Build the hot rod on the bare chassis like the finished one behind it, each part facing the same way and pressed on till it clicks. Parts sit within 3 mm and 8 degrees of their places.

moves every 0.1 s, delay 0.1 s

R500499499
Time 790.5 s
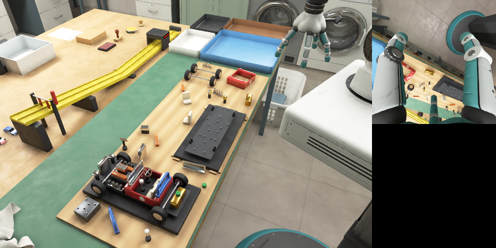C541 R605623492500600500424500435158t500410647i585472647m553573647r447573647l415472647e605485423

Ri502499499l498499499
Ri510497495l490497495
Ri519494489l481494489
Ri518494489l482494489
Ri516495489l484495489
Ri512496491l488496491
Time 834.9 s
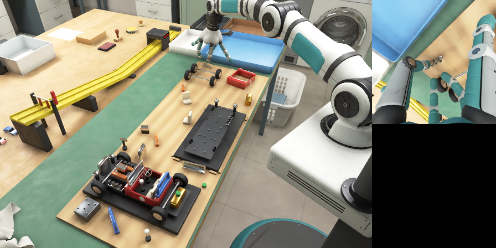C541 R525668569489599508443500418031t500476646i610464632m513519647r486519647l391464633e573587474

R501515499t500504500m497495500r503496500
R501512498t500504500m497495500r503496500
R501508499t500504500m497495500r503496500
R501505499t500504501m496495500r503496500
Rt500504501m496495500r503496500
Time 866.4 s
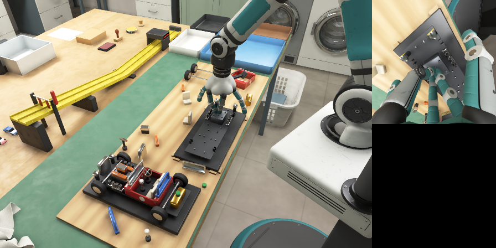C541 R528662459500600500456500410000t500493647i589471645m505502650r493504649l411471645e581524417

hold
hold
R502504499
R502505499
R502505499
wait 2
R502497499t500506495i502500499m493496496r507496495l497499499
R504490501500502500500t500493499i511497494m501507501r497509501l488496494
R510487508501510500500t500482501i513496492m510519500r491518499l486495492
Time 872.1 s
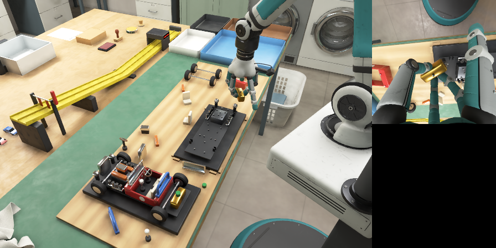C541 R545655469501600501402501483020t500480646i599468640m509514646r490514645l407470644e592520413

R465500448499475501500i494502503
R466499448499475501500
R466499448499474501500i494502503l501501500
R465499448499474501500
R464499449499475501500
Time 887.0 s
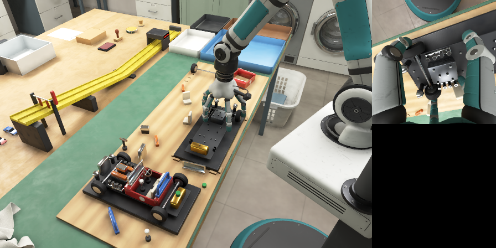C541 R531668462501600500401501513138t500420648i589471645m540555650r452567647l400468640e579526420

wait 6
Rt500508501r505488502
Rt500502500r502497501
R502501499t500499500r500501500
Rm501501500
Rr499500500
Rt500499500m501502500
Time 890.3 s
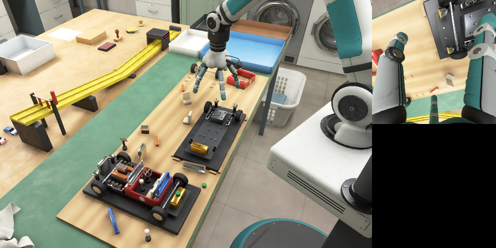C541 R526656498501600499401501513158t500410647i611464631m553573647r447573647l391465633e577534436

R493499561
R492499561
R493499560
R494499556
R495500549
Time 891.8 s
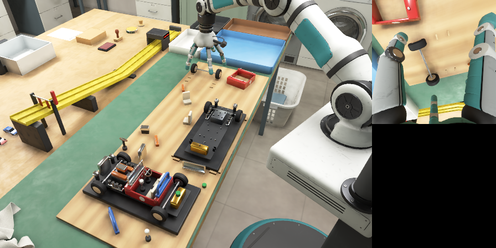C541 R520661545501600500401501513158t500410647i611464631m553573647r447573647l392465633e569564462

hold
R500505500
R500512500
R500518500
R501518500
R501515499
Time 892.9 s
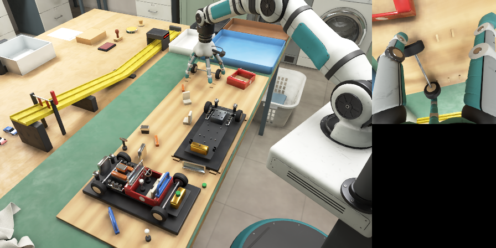C541 R519672545501600500401501513158t500410647i611464631m553573647r447573647l392465633e568570464

R501499499
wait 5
R500499499
hold
R501499499
hold
Rt500503500i502499498m498497500r502497500
Rt500507500m496494500r504494500
Rt500509500m494492500r506492500
Rt500504500i501500499m500499500r499500500
Rt500504501i499500501m498497501r502497501l497499497
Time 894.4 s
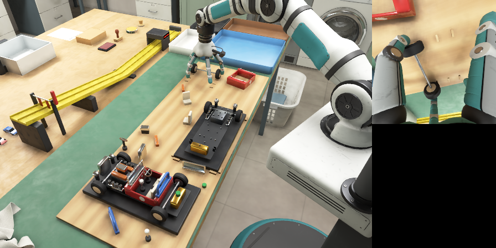C541 R519672545501600500401501513148t500417647i612463630m548566647r452567647l392465633e568570464

Rt500509503i496501503m495494503r505492503l500499500
Rt500513503i494502506m492490503r508489503l503501503
Ri494502505l505501504
Rt500513501i494502505m496494500r507487502l506502504
Ri494502505l505502504
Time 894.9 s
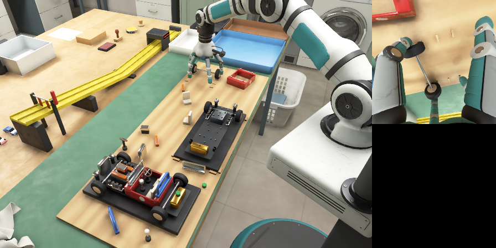C541 R519672545501600500401501513141t500420648i606465635m542559650r452569647l394466636e568570464

Ri494502504m498498500r506485503l504501503
Ri495502503l505502503
Rr506484503l502501501
R501496499i495502503l501500500
R501490499i494502503l503501502
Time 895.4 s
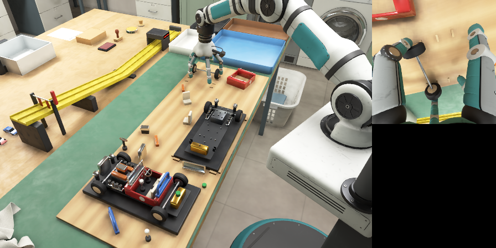C541 R519672545501600500401501513138t500421648i598468641m540555650r452569647l402468641e568570464

R501481499l505502503
R501472497i496501502
R501466490i496501502
R499462481
R498467467500501500500l502500501
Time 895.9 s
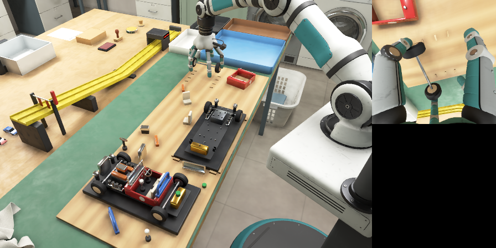C541 R519659542500600500401500513138t500421648i591470644m539555650r452569647l406470643e570559459

R497479453
R496490443t500512501m500499499r507483503
R495496440
R495498440
R495499440
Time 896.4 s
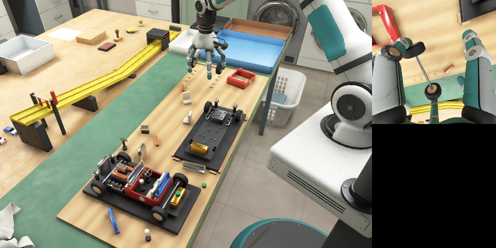C541 R517651518500600500401500514137t500421647i589471645m539554649r452568647l408470644e572543445

R496499440
R496500440
R496499440
R496499440
R496498440
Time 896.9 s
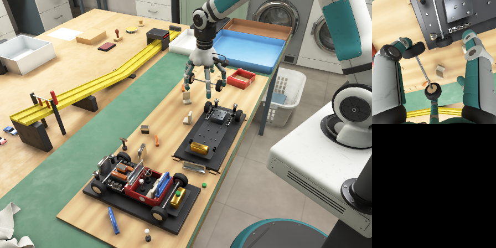C541 R514652482500600501401500514137t500421647i589471645m539554649r452568647l408470644e576529424

R497498439
R497498439
R497499440
R496500441
R496500441r506483503
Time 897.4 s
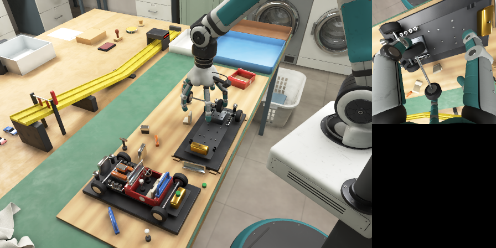C541 R512651449501600501401501514137t500421647i589471645m539554649r452568647l408470644e581523409

R496499442
R495499443
R496505450
R498516463
R499523478
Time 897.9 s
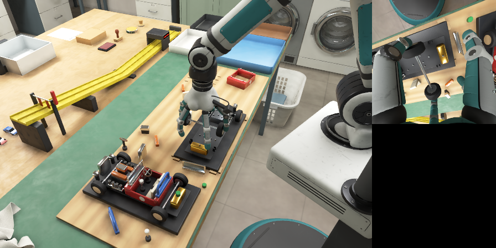C541 R510653420501600501401500514137t500421647i589471645m539554649r452568647l408470644e581522401

R500524492
R501519499
R501512501
R501505500
hold
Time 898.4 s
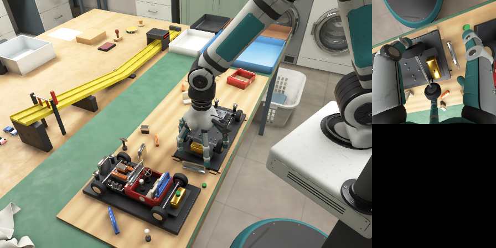C541 R509664416501600500401501514137t500421647i589471645m539554649r452568647l408470644e575524402

hold
hold
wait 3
R502501500500499500500
R502504500
R502507500
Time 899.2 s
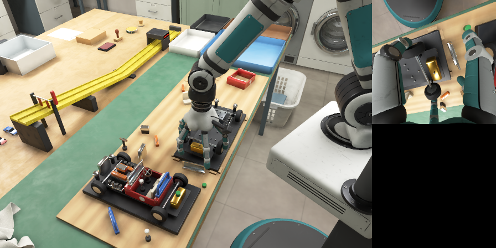C541 R510665416501600500401501513137t500421647i589471645m539554649r452568647l408470644e574524402

R502509500
R502507500
R502504500
hold
hold
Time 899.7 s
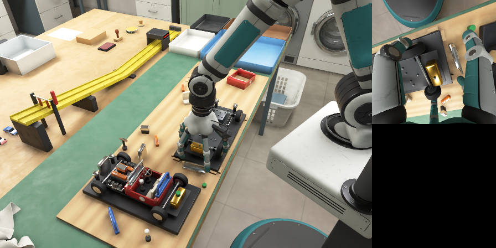C541 R510668416501600500401501513137t500421647i589471645m539554649r451568646l408470644e572525403

R501500500
hold
R501500500500500500500
hold
Rt501509502r505487503
Rt500503501r502496501
R501499500t500499500r500501500
Rm501501500
Rr499500500
Rt500499500m501502500r499500500
Rt500497500m502503500r498502500
Rt500493501i508498496m506509500r496504501l493498496
Rt500494500i513496492m509513499r497503501l488496492
Ri516495490m509512498r499500500l484495489
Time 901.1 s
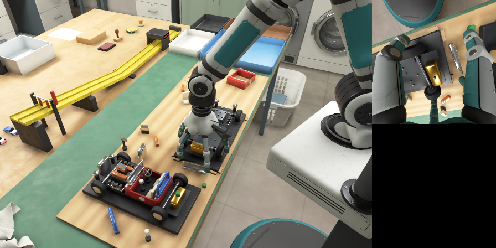C541 R510668416501600500401501513155t500412647i595469642m545563649r447574646l402468641e571526403

Rt500500499i513496491r501498500l487496490
Ri510497492m503504499r501498500l491497492
Ri507498494m502502499
Ri505498495
Rl494498494
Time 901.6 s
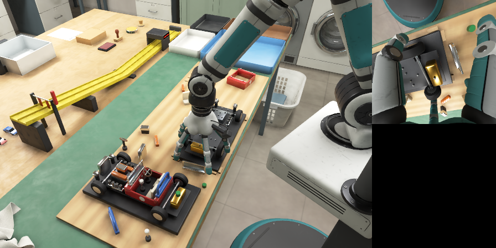C541 R510668416501600500401501513158t500412646i611464631m552571647r448571647l392465634e571526403

R502498500
R502490500
R501482500i501500500l496499496
R501486500
Rl496499496
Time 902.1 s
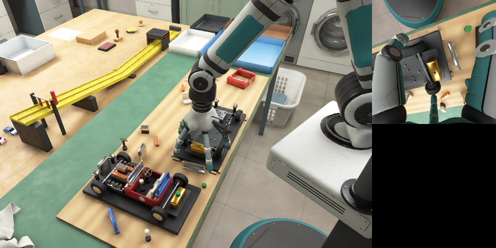C541 R510664416501600500401501513158t500412646i613463628m552571647r448571647l390464632e574524402

R501499500
Rl496499496
R501498500t500502500m499499500r501499500l497499497
R502492500t500506500m497496500r503496500
R501483499500499500500t500509500m495494500r505494500
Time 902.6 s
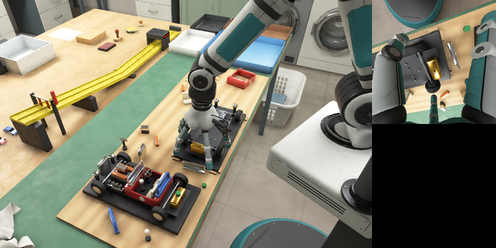C541 R510663416501600500401501513158t500414647i613463629m551570647r448570647l390464632e575524402

R499473495500496500500t500510500m494492500r506492500
R495468488500491500500t500509500m494492500r506492500
R486472472500479500500t500506500m494491500r506491500
R477481456500467500500t500505500m494491500r506491500
R472491447500461500500t500505500m493491500r507491500
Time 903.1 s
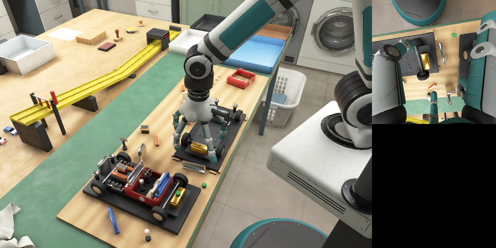C541 R504649404501600501402501483125t500428647i613463629m541556647r458557647l390464632e582521397

R472498445499459500500t500506500m493491500r507491500
R472500445499458500500t500507500m493491500r507491500
R473499445499458500500t500508500m493491500r507491500
R473499445499459500500t500508500m493491500r507491500
R472499446499459501500t500508500m493491500r507491500
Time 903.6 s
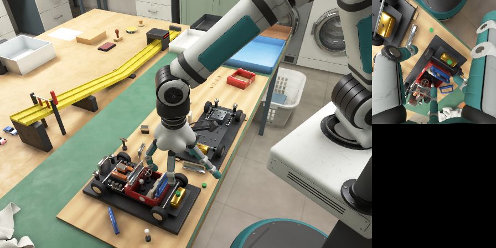C541 R488648374501600501442502418096t500439647i613463629m531543647r469543647l390464632e570526388

R472499445499459501500t500508500m493490500r507490500
R474500446499460500500t500509500m493490500r507490500
R477506451499463500500t500510500m493490500r507490500
R481513459499469501500t500510500m493490500r507490500
R488519475499480501500t500511500m493490500r507490500
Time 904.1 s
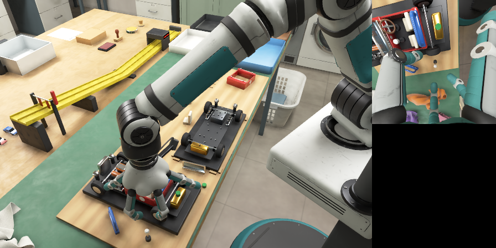C541 R476650348501600501505501400067t500451647i613463629m522531647r478531647l390464632e559534378

R495522489499491501500t500511500m496495500r504495500
R499517498t500511500m497496499r503495499
R501510500t500511500
Rt500503499m499498499
R501500501t500507497i499500501m495493497r505493497l499500499
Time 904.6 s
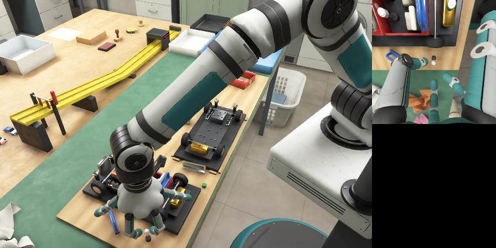C541 R473659343500600501518501402042t500469647i613463629m516523646r484522646l390464632e553540374

Rt500502500i499500500m500499500r501500500l497499497
Rt500503501l497499497
Rt500502501i501500499
Rt500505497i502500498m497496498r503496498l498499498
Rt500501500i502499498m500501500r499501500l496499496
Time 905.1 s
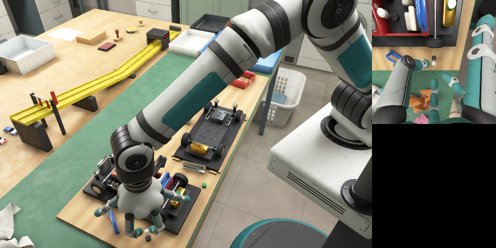C541 R473659344500600500517500402036t500473646i610465632m515521646r485521646l390464632e553540374

Ri504499496l497499497
Ri504499496
Rr499501501l497499497
hold
R501499501
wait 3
R501506500t500503500m499498501r502497500l499500499
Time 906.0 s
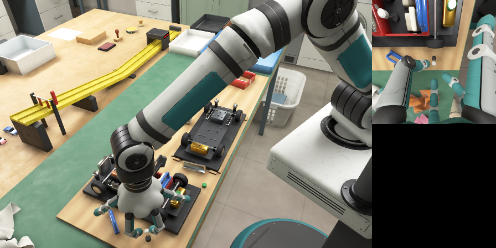C541 R473659344500600500517500402038t500473646i610465632m515522646r484522647l388464630e553540374

R501513500t500505500m498497501r503496500
R501517500r503496500
R501518501t500505500m497495500r503496500l498499498
R501516501t500504500m497495500r503496500
R502512501t500504500m496495500r503495500
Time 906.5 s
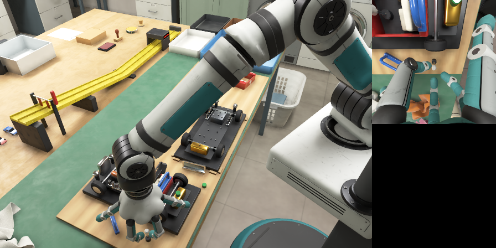C541 R473666344500600500517500402029t500478646i610465632m514519647r487518647l389464631e550543373

R501508500t500505500m496495499r503495499
R501504500m496495499r503495499
Rt500505500m497495500r503496500
Rt500505500m497496500r503497500
Rt500505500m497496500r503496500
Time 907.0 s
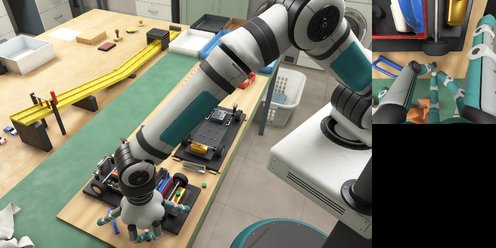C541 R473670344500600500517500402013t500485647i610465632m508511647r491511646l388464630e549545372

Rt500501500r503496500
Rt500504498i503499497m497496498r502497498
Rt500510494i500499499m494492494r505493494l502501502
Rt500516490i497500502m491488491r508490491l505502505
Rt500516489i495501504m491488490r509489491l508503507
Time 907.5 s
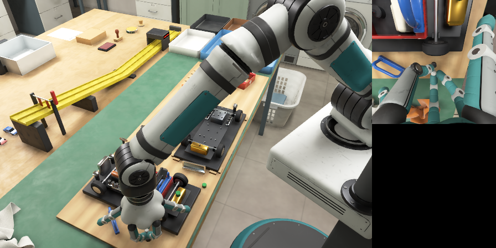C541 R473670344500600500517500402007t500488647i608465634m507509647r493509646l389464631e549545372

Rt500515490i496502503m492489491l508502506
R501493500i497501502l507502505
R501486500l506502504
R501476501i501500499l506502504
R502469503l507502504
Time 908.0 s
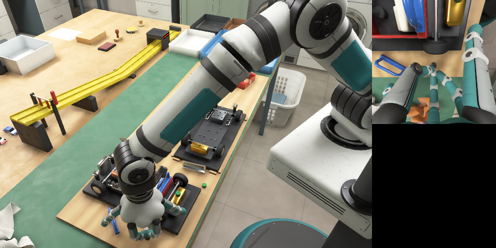C541 R473666344500600500517500402006t500489646i597468642m506509646r493509646l399467639e551542373

R504461508
R508457516500501500500i503499498l505502503
R514458528500503500500r508490492l505502503
R520464539500505499500
R524476548500505499500
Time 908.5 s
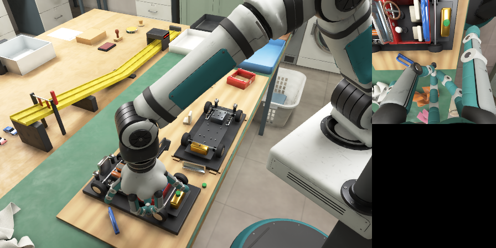C541 R476648351499600500515500401006t500489646i596469643m506509646r493509646l407470644e560533379

R525487552500505499500
R525495555501506499500
R526498556501506499500
R526499555501506500500
R526499554501506500500
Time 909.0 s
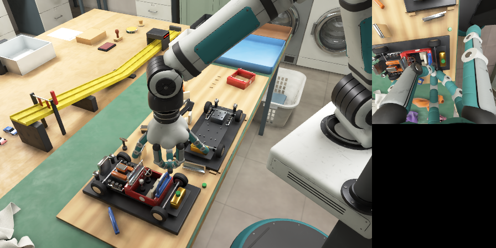C541 R490641382501600500504500400006t500489646i597469642m506509646r493509646l409471645e577523392

R527500554501506499500
R527500555500506499500
R527499555500506500500
R527499555501506500500
R527499555501506499500
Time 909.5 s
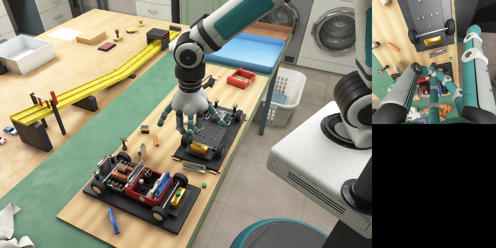C541 R504641412501600499492499400006t500489646i597469642m506509646r493509646l409471645e587520399

R527500555501506499500
R526506553501505500500
R523513548501505500500
R516524533501504499500
R509533518
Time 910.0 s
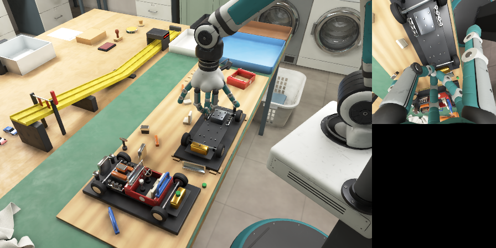C541 R517645439501600499482499402006t500489646i597469642m506509646r493509646l409471645e587520405

R504532508
R502524503
R501515500
R502509499
hold
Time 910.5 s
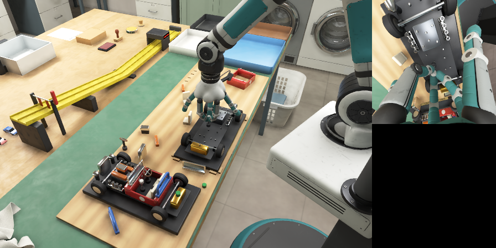C541 R518658442502600500481500402006t500489646i597469642m506509646r493509646l409471645e580523410

hold
R501499500
hold
hold
R501501499
R501504499500500499500
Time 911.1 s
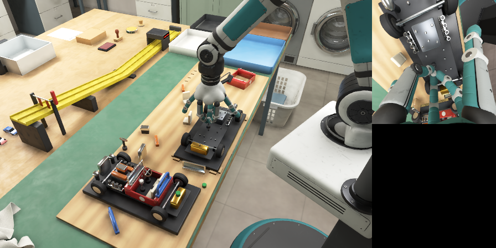C541 R518659442502600500481500402006t500489646i597469642m506509646r493509646l409471645e580523410

R502506499
R501506500
R501505500
R502506500
R502505500
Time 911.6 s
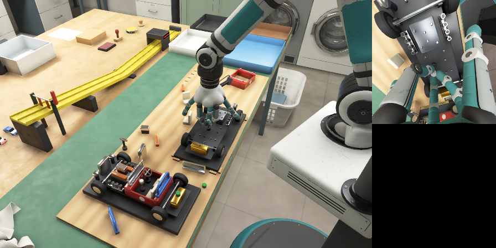C541 R518662442503600500481501402006t500489646i597469642m506509646r493509646l409471645e577524411

R502505500
hold
hold
R501501500t500511494m495491495r506492495
R501500500t500504498i501500500m498497498r502497498
Rt500499500m500501500r500501500
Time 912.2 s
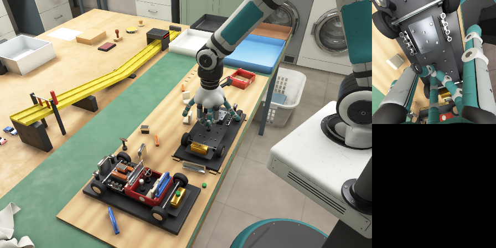C541 R518663442503600500481501402007t500488646i597469642m507509646r493509646l409471645e577524411

hold
Rm500501500r500501500
Rt500499500i499500501m500501500r499501500
R502499500i500500501m501501500l499500499
R501492500t500495499m503504499r497503499
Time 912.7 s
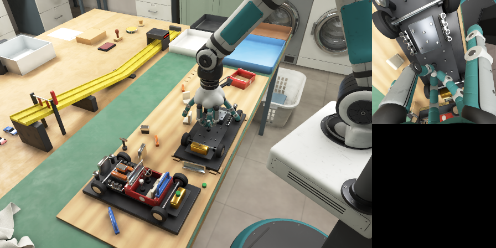C541 R518663442503600500481501402010t500487646i598469641m508511647r492511646l409471645e577524411

R501485501t500491500i508497494m506508499r495507500l488496493
R501476503t500489500i510497493m507510500r493509500l485495491
R500472509500501500500t500488501i507497494m508510501r493511501l486495490
R493481527t500488501i509497493m507510501r493511501l491497493
R487493545500501500500t500488501m507510501r493510501l492497493
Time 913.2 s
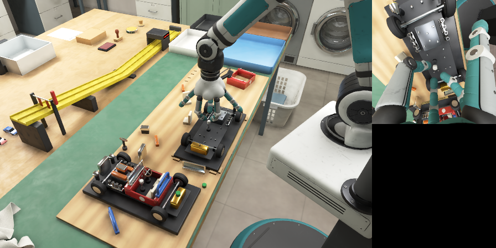C541 R518653445502600500481501402037t500473646i604466636m516521646r485521646l395466636e582523410

R484499554500501500500t500489500i507498494m507510500r492510500
R483499555500501501500t500489500m507510500r492510500
R484499554501501501500t500489500m507510500r493510500l498499498
R484500553501502501500r495507500
R483500553m503504500
